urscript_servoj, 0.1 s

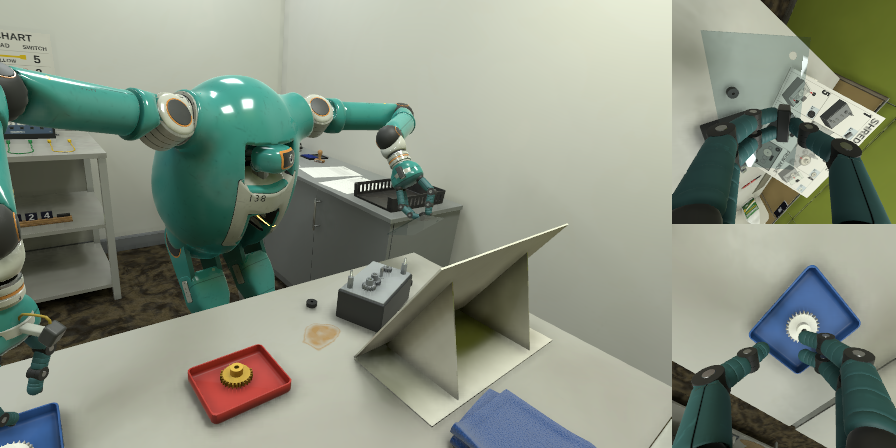R joints 54 105 -63 79 -68 64 -135, 385 -636 84, 0 0 -100, 54 -84 0, 32, tips 0 -25 145, 12 24 146, -12 24 147. L joints 64 88 -47 141 -135 62 93, 487 230 187, 69 -17 -71, 72 25 64, 8, tips 0 12 145, 12 -13 146, -12 -13 146. Torso joints 430. Base. Camera 936 -712 519, -58 74 -35, 76 64 9
servoj([0.9365, 1.8324, -1.0986, 1.3839, -1.1916, 1.1185, -2.3545]) # right
rq_move(191) # right
set_thumb([0.000, -0.025, 0.145]) # right
set_index([0.012, 0.024, 0.146]) # right
set_middle([-0.012, 0.024, 0.147]) # right
servoj([1.1085, 1.5444, -0.8256, 2.4533, -2.3605, 1.0787, 1.6230]) # left
rq_move(238) # left
set_thumb([0.000, 0.012, 0.145]) # left
set_index([0.012, -0.013, 0.146]) # left
set_middle([-0.012, -0.013, 0.146]) # left
set_torso([0.430])
set_base([0.000, 0.000, 0.0000])

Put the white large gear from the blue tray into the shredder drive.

servoj([0.9236, 1.8189, -1.1041, 1.3249, -1.1750, 1.1244, -2.3635]) # right
set_middle([-0.012, 0.023, 0.147]) # right
rq_move(255) # left
set_thumb([0.000, -0.003, 0.138]) # left
set_index([0.012, 0.002, 0.139]) # left
set_middle([-0.012, 0.001, 0.140]) # left
